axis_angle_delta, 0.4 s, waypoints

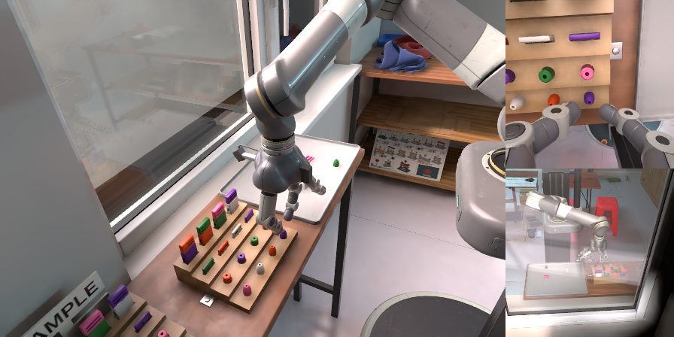R 480 214 69, 0 -3 -100, -17 -98 3, 21, tips 0 -23 176, 30 124 157, 0 21 179, -30 117 164. Camera 271 692 552, 40 -72 -56, -90 -44 -8

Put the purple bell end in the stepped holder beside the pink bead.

position: 0.0 -2.1 5.2; gripper: 4.3; thumb: 0.0 -1.0 0.0; index: 0.0 0.0 0.0; middle: 0.0 1.0 0.0; ring: 0.0 0.4 -0.4
